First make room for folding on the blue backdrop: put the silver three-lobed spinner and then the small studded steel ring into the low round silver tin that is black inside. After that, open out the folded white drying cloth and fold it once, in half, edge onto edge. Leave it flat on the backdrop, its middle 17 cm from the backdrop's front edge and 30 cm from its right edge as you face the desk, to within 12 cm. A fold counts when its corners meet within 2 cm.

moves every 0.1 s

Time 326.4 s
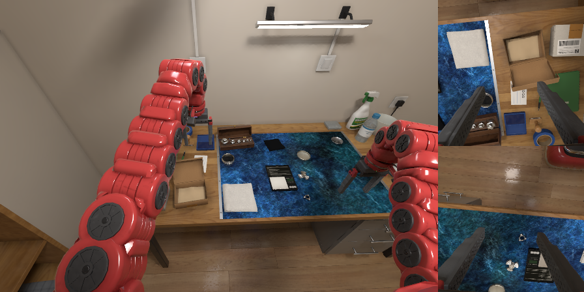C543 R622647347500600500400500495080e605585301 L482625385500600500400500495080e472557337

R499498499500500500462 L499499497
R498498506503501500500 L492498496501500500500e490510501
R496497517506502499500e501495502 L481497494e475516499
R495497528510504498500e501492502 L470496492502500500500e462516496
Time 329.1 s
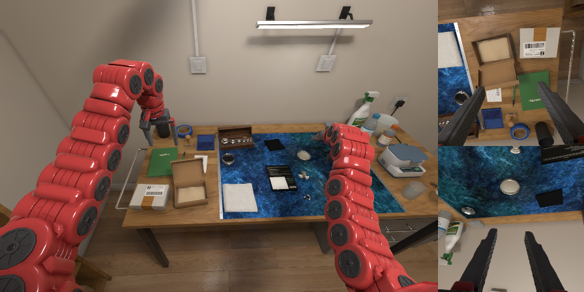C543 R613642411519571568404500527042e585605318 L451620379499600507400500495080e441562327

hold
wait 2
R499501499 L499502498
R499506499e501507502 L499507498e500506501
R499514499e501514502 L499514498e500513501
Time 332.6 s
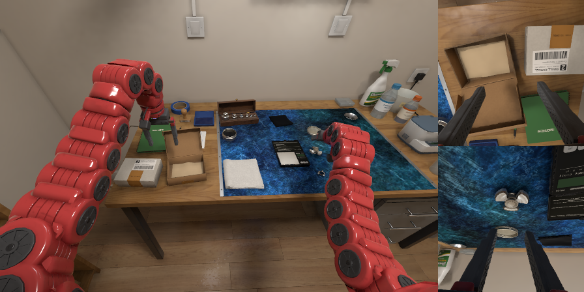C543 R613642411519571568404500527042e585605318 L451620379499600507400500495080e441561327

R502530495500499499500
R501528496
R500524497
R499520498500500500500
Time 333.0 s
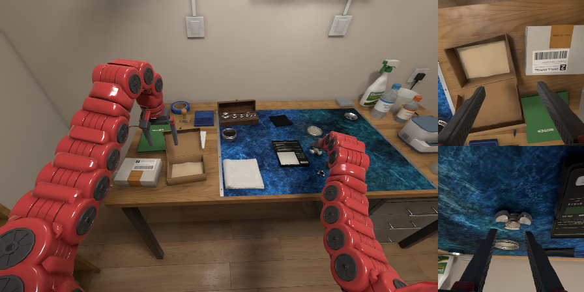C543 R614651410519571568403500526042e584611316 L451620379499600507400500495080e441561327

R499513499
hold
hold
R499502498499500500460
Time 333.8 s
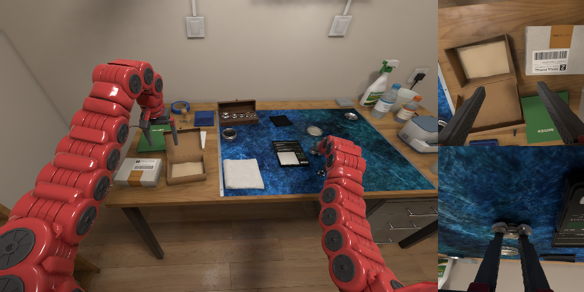C543 R614654410519570569403500526022e584613316 L451620379499600507400500495080e441561327

hold
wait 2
R500482499
R498465499
R488451502500499500500
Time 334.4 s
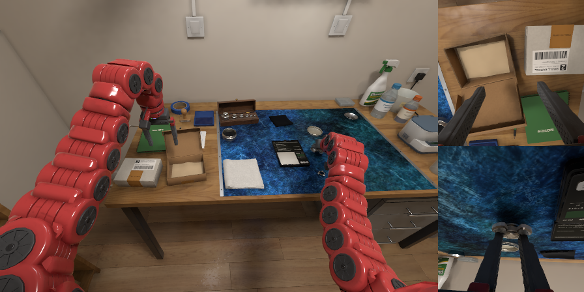C543 R614649409519571568403501526022e583611316 L451620379499600507400500495080e441561327

R475452506500497500500e493470507
R457466511500495500500
R444480515500493500500e473489512
R434491517501492500500e464500514
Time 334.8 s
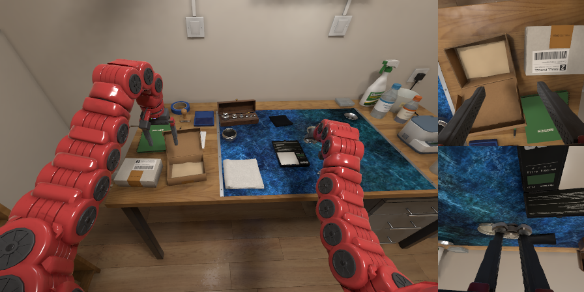C543 R600639413515571569402500521022e579604319 L450620379499600507400500495080e441561327

R431496517501492500500e462502513
R430499517500492500500e465499512
R430499517500491500500
R431499517500491500500
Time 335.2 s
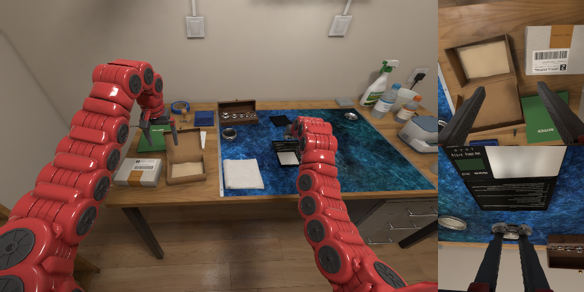C543 R578639419509571570401500512022e567604323 L451620379499600507400500495080e441561327

R431499517500491500500
R431498517501492500500
R430498517501492500500
R430499516500491500500
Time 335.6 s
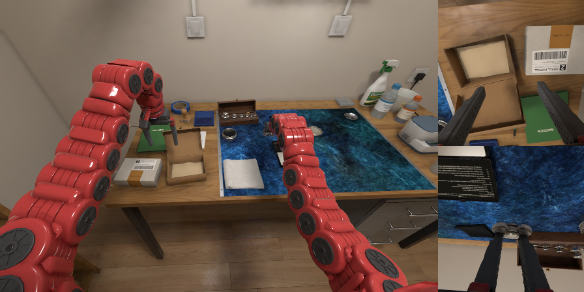C543 R556640425502571570400501502022e558601327 L451620379499600507400500495080e441561327

R430498516500491500500
R431498516500491501500
R431498516501492501500
R430498516501492501500
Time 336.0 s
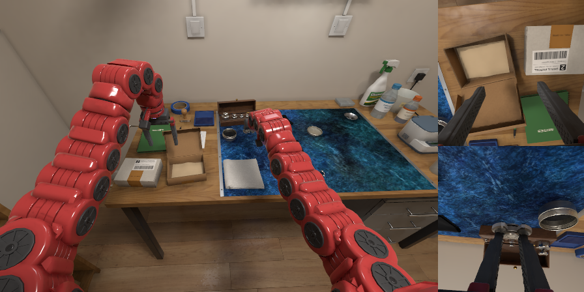C543 R534640430495571570400501493022e549596333 L451620379499600507400500495080e441561327

R433499516501492500500
R443503513500493500500
R457506509500495500500
R475506504
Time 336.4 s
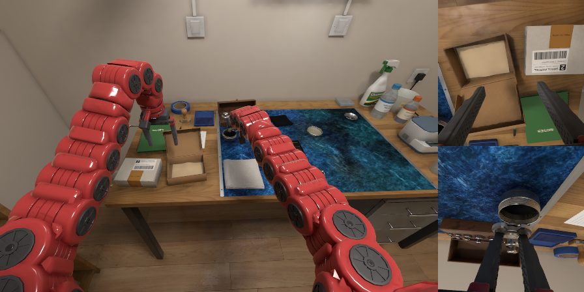C543 R516642435490571569401501485022e538588339 L451620379499600507400500495080e441561327

R489503501
hold
hold
hold
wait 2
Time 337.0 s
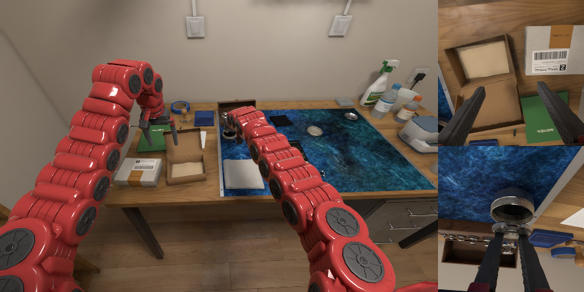C543 R514643435490571570401501485022e535587340 L451620379499600507400500495080e441561327

hold
hold
R501499498
hold
hold
R501498498
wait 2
R501505499
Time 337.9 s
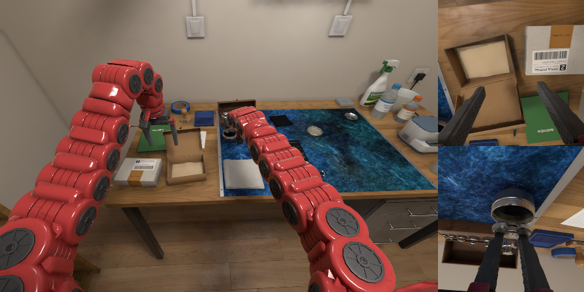C543 R514643435490571570401501485022e535587340 L451620379499600507400500495080e441561327

R501512500
R500518500
R500518499
R500517498
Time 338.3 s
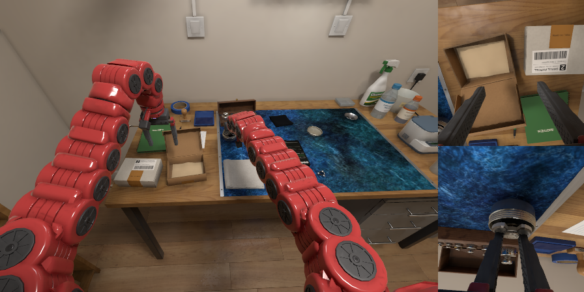C543 R514649436490571569401500485022e534590340 L451620379499600507400500495080e441561327

R502516498501500500510
R501511498501500500506
hold
R500501497500500500500
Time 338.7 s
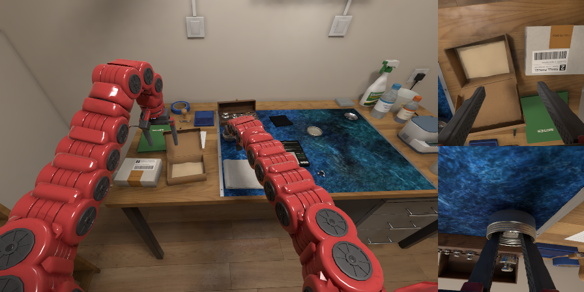C543 R514653436490571570401501485028e534593341 L451620379499600507400500495080e441561327

R500501497499500500496
hold
R501498498500500500500
R501498498
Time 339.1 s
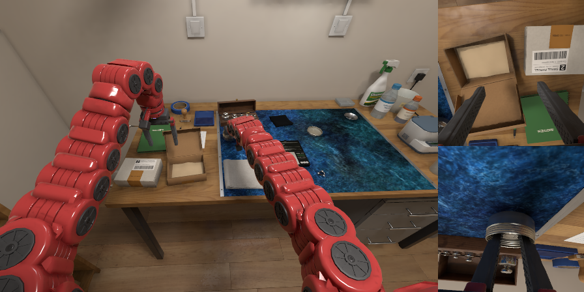C543 R514653436490571570401500485026e534593341 L451620379499600507400500495080e441561327

hold
hold
R501499498500500500503
hold
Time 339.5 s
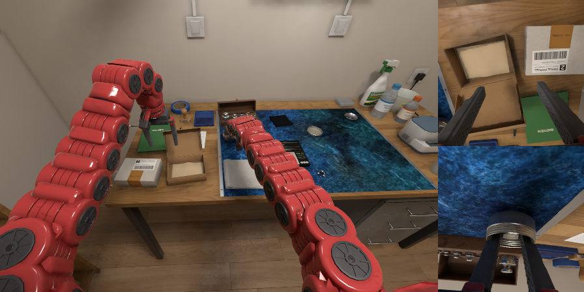C543 R514653436490571570401501485029e534593341 L451620379499600507400500495080e441561327

hold
hold
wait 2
R500498497
R500497497
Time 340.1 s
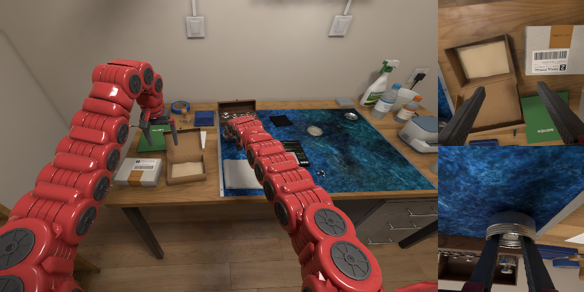C543 R514653436490571570401501485029e534593341 L451620379499600507400500495080e441561327

hold
R500497498
hold
hold
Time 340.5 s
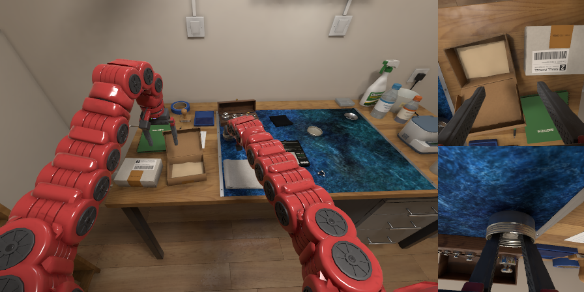C543 R514653436490571570401501485029e534593341 L451620379499600507400500495080e441561327

hold
R500484498
R501469497
R506454494
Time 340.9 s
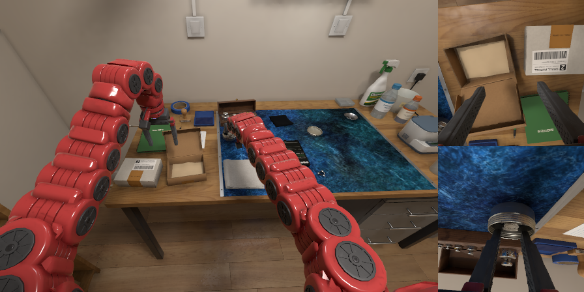C543 R514647436490571570401501485029e534591340 L451620379499600507400500495080e441561327

R515452488499501500500e520471493
R531465478497502500500
R547483468495503500500
R557496461494503501500
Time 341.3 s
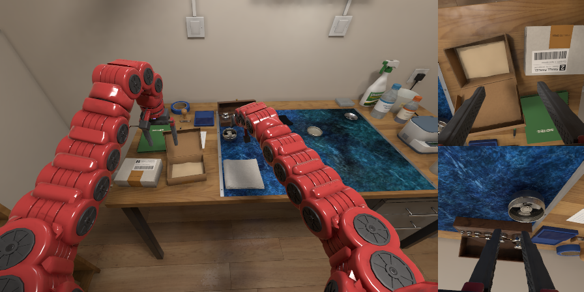C543 R524637430492573568401501487029e543584336 L451620379499600507400500495080e441561327

R561503458493503501512
R561504458493503501500e540524470
R561503459493504500500e526533472
R558502462494504500500e508541475
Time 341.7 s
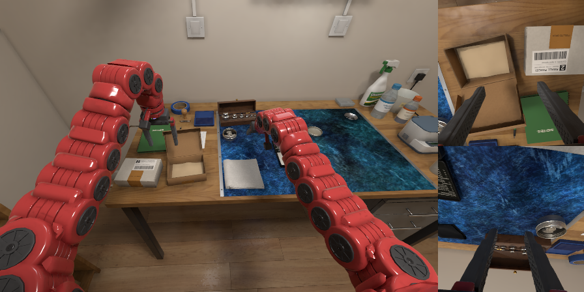C543 R543638417494577564400500491041e557590326 L451620379499600507400500495080e441561327

R556504464494504500500e497537482
R556506463494504500500e491532488
R559508461493505500500e492527493
R561508458493505500500e498523497
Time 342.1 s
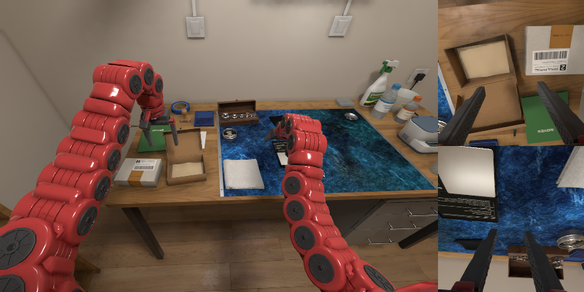C543 R559639407496580560400499495041e555601320 L451620379499600507400500495080e441562327

R561507457492505499500e507517499
R561507457492505499500e517511496
R562504458493505498500
R562504458493505499500 L500499499
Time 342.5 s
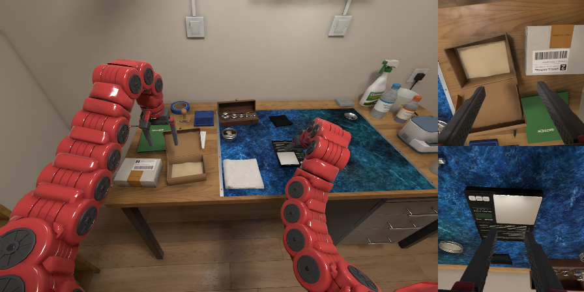C543 R581641392500584554400499501041e558606318 L451620379499600507400500495080e441561327

R562505457492504499500e534499490
R562505458492504499500
R562504457492504500500
R552503464494504500500e536495488
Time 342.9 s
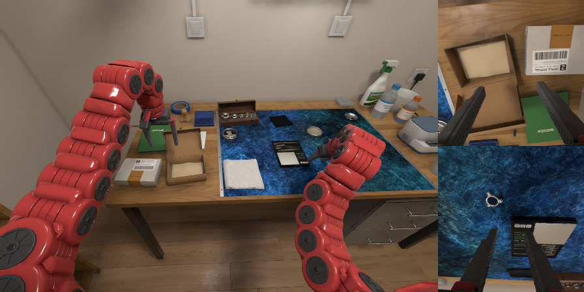C543 R601642379503588547400500505041e570606315 L451620379499600507400500495080e441562327

R533501476e523496491
Re510496495 L500499499
L499499499
hold
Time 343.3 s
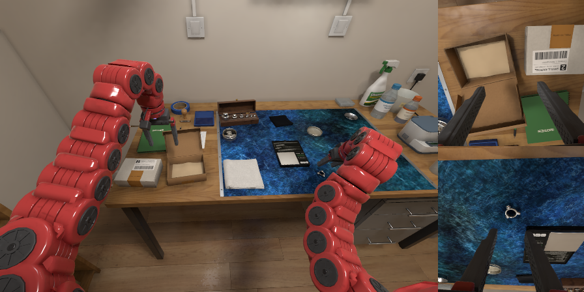C543 R607643375503589545400500507041e575605313 L451620379499600507400500495080e441562327

hold
hold
hold
R499499500
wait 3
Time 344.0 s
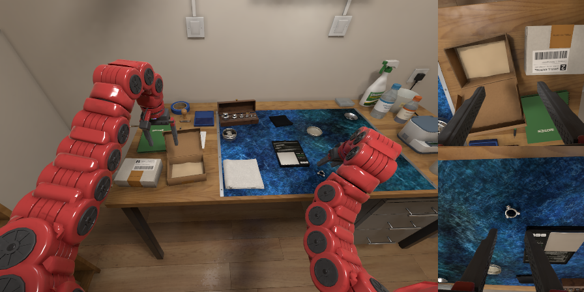C543 R607643375503589545400500507041e575605313 L451620379499600507400500495080e441562327

R500511499
R500521499
R499528499
R499526499
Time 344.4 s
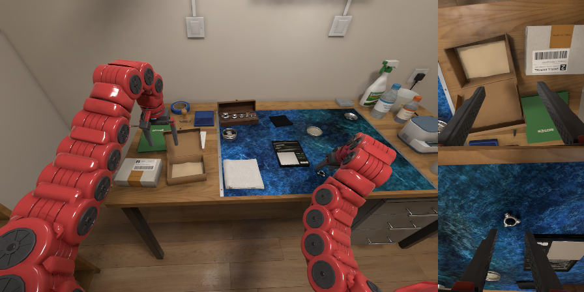C543 R607650375503589545400500507041e575608312 L451620379499600507400500495080e441562327

R500521499
R500517499
R500511499
R499506499
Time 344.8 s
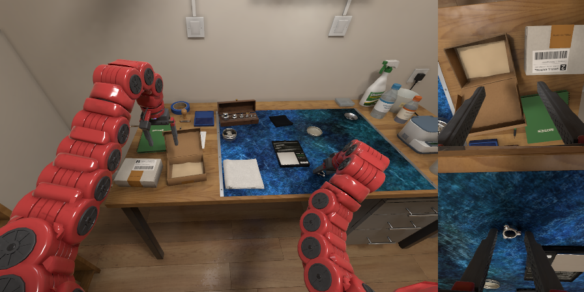C543 R607655375503589545400500507041e574613312 L451620379499600507400500495080e441562327

hold
R499499499500500500460
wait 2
R500499499
hold
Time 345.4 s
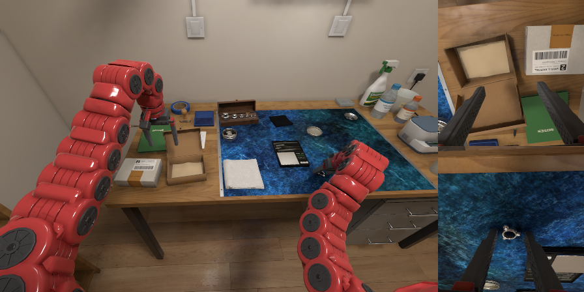C543 R607656375503589545400500507041e573613312 L451620379499600507400500495080e441562327

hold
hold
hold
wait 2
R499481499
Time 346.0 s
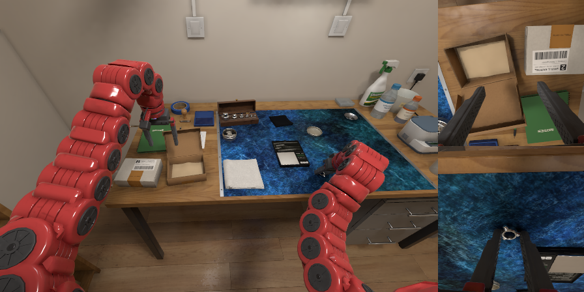C543 R607656375503589545400500507028e574613312 L451620379499600507400500495080e441562327

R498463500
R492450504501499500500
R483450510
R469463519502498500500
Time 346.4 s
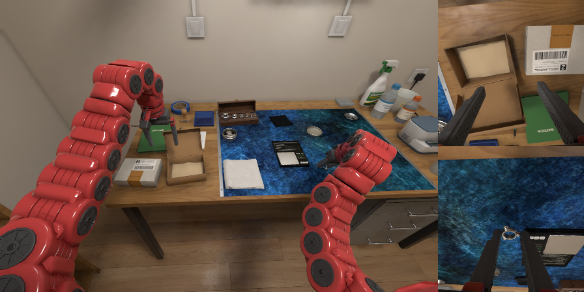C543 R605643377503589546400500507029e574606314 L451620379499600507400500495080e441562327

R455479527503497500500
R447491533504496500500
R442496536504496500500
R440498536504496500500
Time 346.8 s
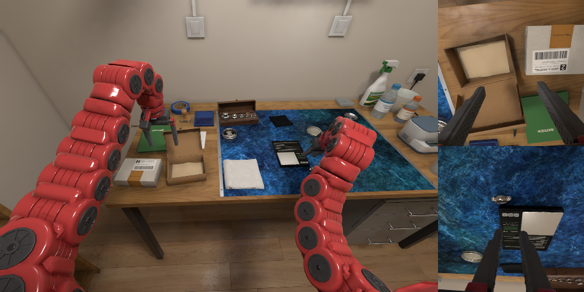C543 R590639386501588548400500503018e566602317 L451620379499600507400500495080e441562327

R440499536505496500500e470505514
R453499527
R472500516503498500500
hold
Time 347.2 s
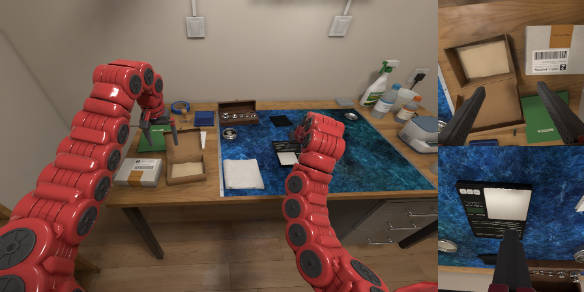C543 R574639396500586551400500500000e558603321 L451620379499600507400500495080e441562327

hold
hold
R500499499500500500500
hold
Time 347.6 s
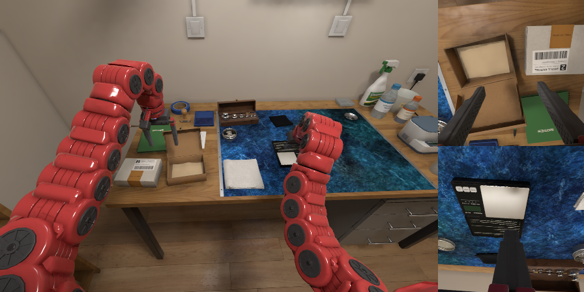C543 R573639396500586551400500499000e557603321 L451620379499600507400500495080e441562327

R509499492499501500540
R524500481499502500540
R540501471498503500540
R549501465497503500540e522502489
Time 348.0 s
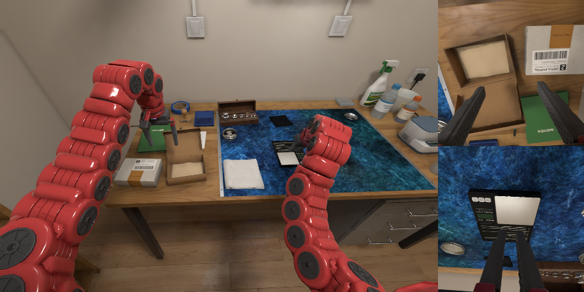C543 R581639391501586551400500501022e559604319 L451620379499600507400500495080e441562327

R551502463496503500500e527499489
R553501463497503500500e529498487
R553501462497504500500e530497487
R553502462496504500500e532495485
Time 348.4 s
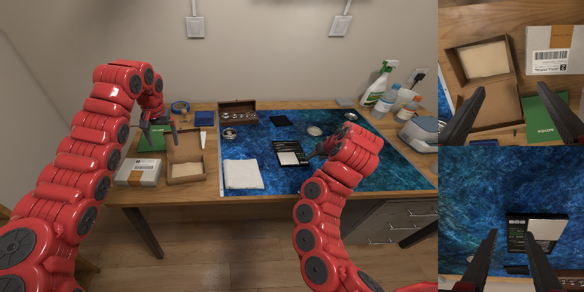C543 R598640379502588548400500505041e567604315 L451620379499600507400500495080e441562327

R543501468e527496487
R526500479e519496492
R511499490
R502499497
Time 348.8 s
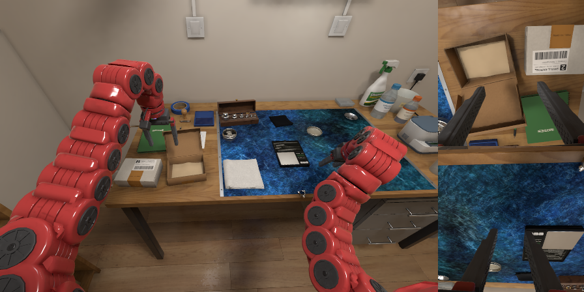C543 R607641373503589546400500507041e574603312 L451620379499600507400500495080e441562327

hold
hold
R487501490499505500500
R474503480498509500500
R461507471497513501500
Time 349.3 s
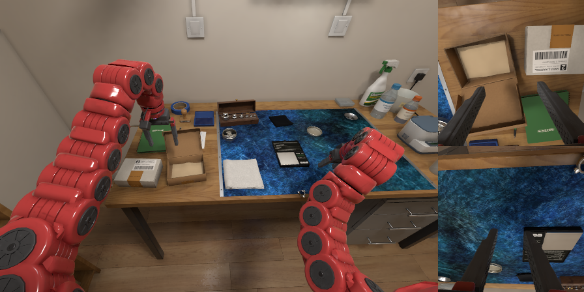C543 R604641371505589545401500510041e568603312 L451620379499600507400500495080e441562327

R458508467496514501500
R457508465495514501500
R457509465494514501500
R457508465494514501500
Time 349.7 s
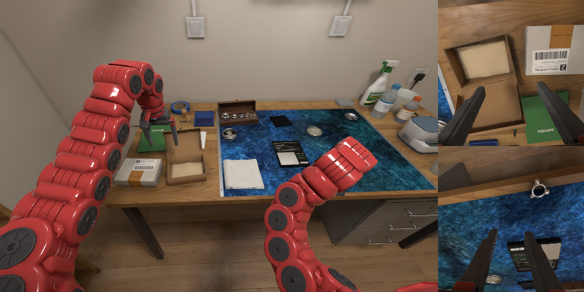C543 R591644360510591541403499525041e546602311 L451620379499600507400500495080e441562327

R459508467495513501500
R470505476496510500500
R483502485497506500500
hold
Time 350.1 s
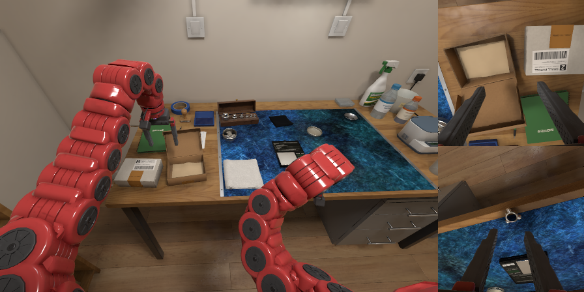C543 R581646352514592536407500537041e531603308 L451620379499600507400500495080e441562327

R499499498
hold
hold
R500510500
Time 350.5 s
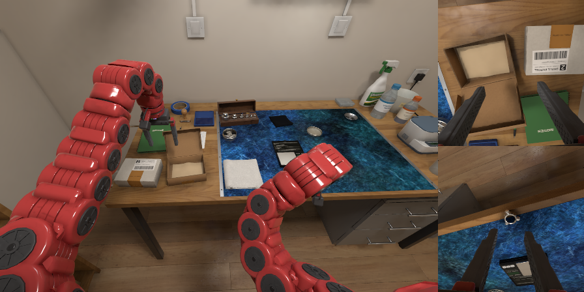C543 R580646351514593535407500537041e531603308 L451620379499600507400500495080e441562327

R500522500e501520495 Le501499502
R500529500e501524494
R500527500
R500518499
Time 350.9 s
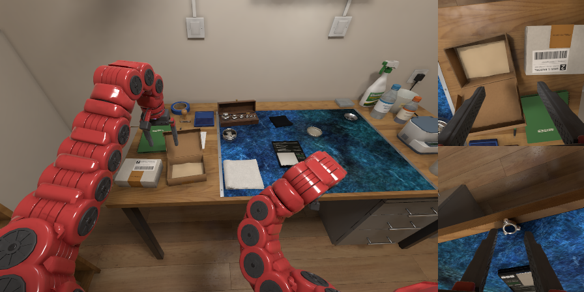C543 R580654352514593534407500537041e531609307 L451620379499600507400500495080e441562327

hold
hold
R500499499500500500496
hold
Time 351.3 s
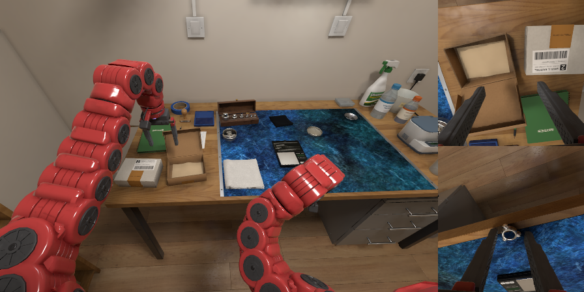C543 R580656352514593535407500537041e531610306 L451620379499600507400500495080e441562327

hold
R500499499501500500496
hold
R500499499500500500496
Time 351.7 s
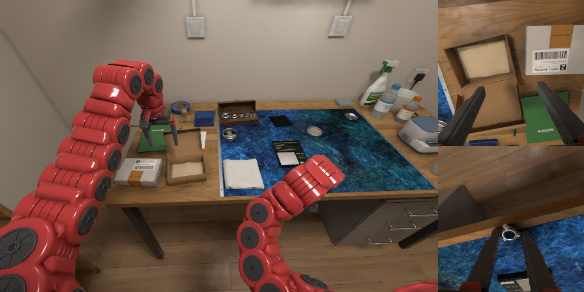C543 R580656352514593535407500537033e531610306 L451620379499600507400500495080e441562327

hold
R500499499500500500496
hold
R500499499500500500496
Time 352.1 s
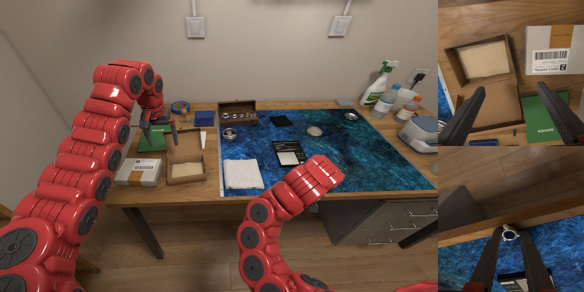C543 R580656352514593535407500537029e531610306 L451620379499600507400500495080e441562327

R500499499500500500500
R500499499500500500505
hold
hold
R497482505501498499500
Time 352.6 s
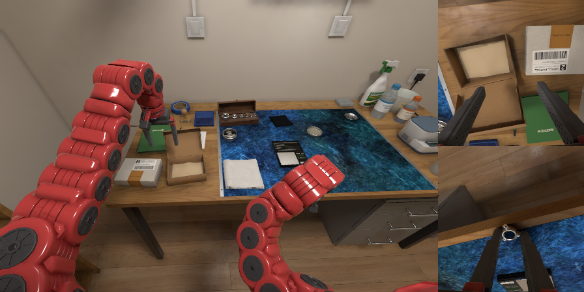C543 R580656352514593535407500537028e531610306 L451620379499600507400500495080e441562327

R493467511503496499500
R485459522504494499500
R477464530505493499500
R469477539505492499500e493493509
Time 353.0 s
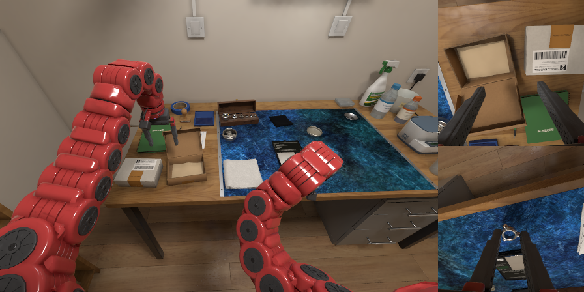C543 R575645359513591539405500532028e530605309 L451620379499600507400500495080e441562327

R463486547506491499500e494500507
R459493551506490500500e497507508
R456496553506490500500e499508510
R455496552507490501500e501509511
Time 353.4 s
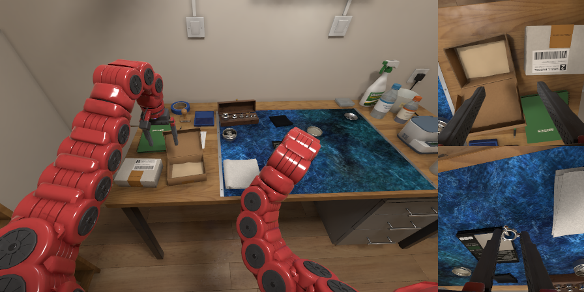C543 R564642373511589544403500523028e528605312 L451620379499600507400500495080e441562327

R454496552507490501500e503508512
R455496553507490501500e508504513
R456496553507490500500
R456495553507489500500
